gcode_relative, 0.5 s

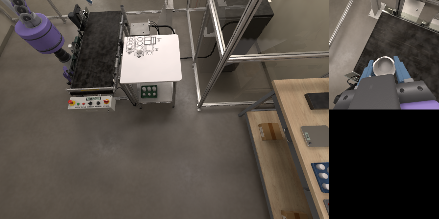R 659 -87 230, 49 -4 -87, -7 -100 0, 51. Base. Camera 218 -1982 1223, 21 29 -93, 76 -65 -4

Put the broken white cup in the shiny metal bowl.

G91 G1 X0.2 Y2.8 Z0.5 A-0.1 B0.0 C0.0 S44.7
M100 (base) -10.2 -14.2 -0.4
